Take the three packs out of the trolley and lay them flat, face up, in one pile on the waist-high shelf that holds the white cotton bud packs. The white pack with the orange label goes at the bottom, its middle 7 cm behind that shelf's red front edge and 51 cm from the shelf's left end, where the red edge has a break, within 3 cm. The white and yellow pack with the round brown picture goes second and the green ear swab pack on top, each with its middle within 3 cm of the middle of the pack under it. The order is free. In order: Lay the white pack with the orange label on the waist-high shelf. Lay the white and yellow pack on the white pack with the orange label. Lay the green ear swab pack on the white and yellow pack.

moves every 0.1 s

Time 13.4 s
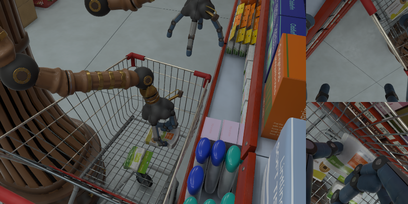C542 R517728460537592486463501407078t500451679i485500640m500549679r526500610e400631430 L544661530500600500469500405195t500610679i610500679m500390679r390500679e446625537

R500445492498499497500e483506493
R499445492498499498500e489503493
R499445492498499498500e492502494 L499499500
R499445492498499498500e495501495
R499445492498499498500e498499494
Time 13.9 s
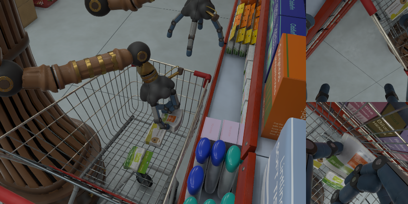C542 R517698455542589485465501406078t500451679i485500640m500549679r526500610e391634427 L544661530500600500469500405195t500610679i610500679m500390679r390500679e446625537

R500444492499499498500e502498493
R501444492499499498500e506496491
R502445491498499498500e511494488
R508448487498499498500e519490483
R517453483499499499500e527485479
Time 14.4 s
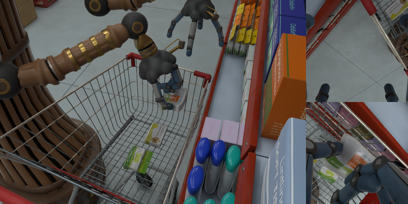C542 R519669450546587484467500405078t500451679i485500640m500549679r526500610e393632422 L544661530500600500469500405195t500610679i610500679m500390679r390500679e446625537

R530465478500499500500e538478475
R540479475501499502500e545472475
R545494474501500503500e545471480
R545504476501500503500e542471487
R539509479502500503500e536474492
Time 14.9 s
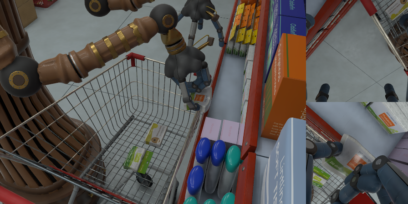C542 R541661437543589485468499405078t500451679i485500640m500549679r526500610e414618411 L544661530500600500469500405195t500610679i610500679m500390679r390500679e446625537

R533508482502500502500e530477495
R525507486501499501500
R518505489
R510502493501500500500
hold
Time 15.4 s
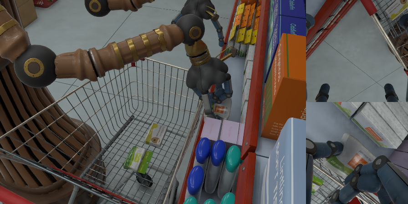C542 R553664430540591486468500405078t500451679i485500640m500549679r526500610e425610410 L544661530500600500469500405195t500610679i610500679m500390679r390500679e446625537

hold
hold
hold
hold
R499500500
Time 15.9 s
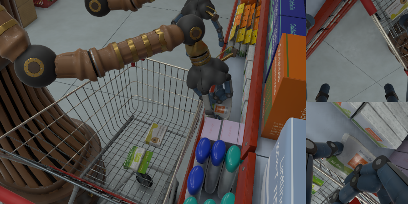C542 R554664430540591487468500405078t500451679i485500640m500549679r526500610e425610410 L544661530500600500469500405195t500610679i610500679m500390679r390500679e446625537

R499501500
hold
hold
hold
R502505500500500501500
R505512499500500502500
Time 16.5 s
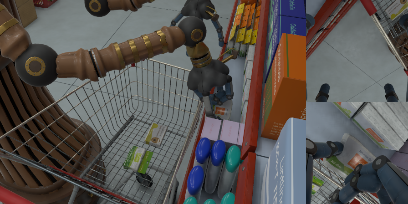C542 R554666430539591487468500405078t500451679i485500640m500549679r526500610e426610411 L544661530500600500469500405195t500610679i610500679m500390679r390500679e446625537

R507516498501500503500
R507518499501500503500
R504518499
R502515500
R499512499
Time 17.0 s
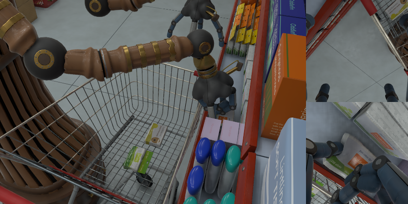C542 R558677429535593488468500405078t500451679i485500640m500549679r526500610e431607414 L544661530500600500469500405195t500610679i610500679m500390679r390500679e446625537

R499508500e504496501
R499504500
hold
R498500500
hold
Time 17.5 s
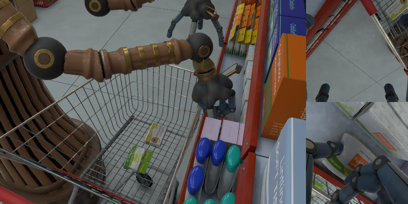C542 R558679429536593488468500405078t500451679i485500640m500549679r526500610e431607414 L544661530500600500469500405195t500610679i610500679m500390679r390500679e446625537

Rt500485500m500509500
Rt500481502m500512502
Rt500481501m500513502
Rt500482500m500512501
Rt500486499m500510500
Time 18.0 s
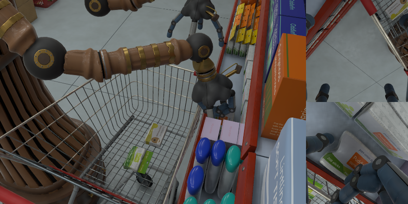C542 R558679429536593488468500405118t500426680i485500640m500564681r526500610e430607414 L544661530500600500469500405195t500610679i610500679m500390679r390500679e446625537

Rt500491499m500509499
Rm500509499
Rm500509499
Rm500509499
hold
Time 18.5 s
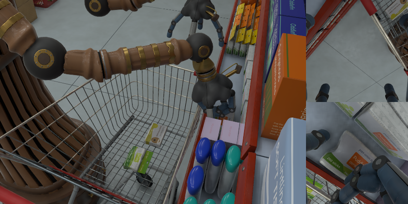C542 R558679429536593488468500405137t500420679i485500640m500577680r526500610e430607414 L544661530500600500469500405195t500610679i610500679m500390679r390500679e446625537

hold
R498489500
R496478501
R490470505
R483468510500500499500
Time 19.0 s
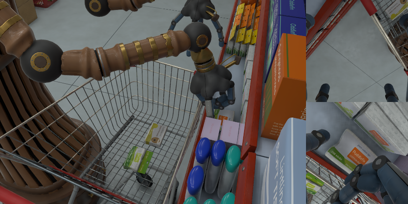C542 R555669431537592488468500405139t500420679i485500640m500579679r526500610e429608412 L544661530500600500469500405195t500610679i610500679m500390679r390500679e446625537

R472473518499500497500e481515496
R462480525498500496500e472522499
R457485529498500495500e467526505
R456488530498500494500e466526510
R456495532498500494500e464526515
